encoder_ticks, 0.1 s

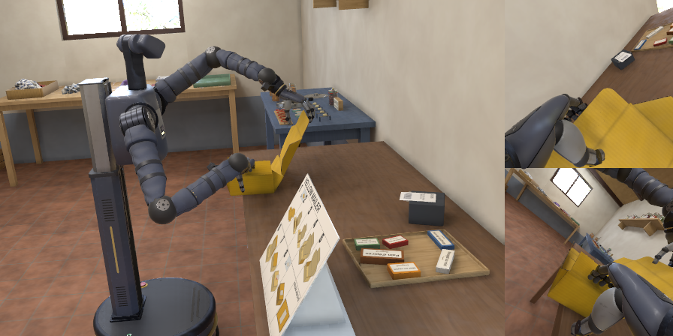R joints 15 41 -20 115 -86 65 127, 424 -103 857, 10 46 -88, 10 88 47, 83, tips 15 -2 125, 20 96 125, 4 96 125, -13 96 122, -28 96 107. L joints 122 17 -124 81 92 -36 47, 673 25 1044, 15 -6 -99, -91 38 -16, 68, tips 15 -5 124, 21 -89 126, 4 -88 125, -12 -88 122, -27 -88 110. Torso joints 631. Base. Camera 386 -2010 1517, 4 95 -31, 100 -6 -6
2214,2511,1822,3362,1070,2782,3489,83,15,-2,125,20,96,125,4,96,125,-13,96,122,-28,96,107,3436,2247,632,2971,3095,1634,2582,68,15,-5,124,21,-89,126,4,-88,125,-12,-88,122,-27,-88,110,631,0,0,2048

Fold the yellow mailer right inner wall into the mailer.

2213,2513,1818,3361,1064,2785,3489,80,15,-2,125,20,96,125,4,89,125,-13,96,122,-28,97,107,3480,2260,624,3030,3108,1615,2607,68,15,-5,125,21,-88,126,4,-88,125,-12,-89,122,-27,-90,109,631,0,0,2048
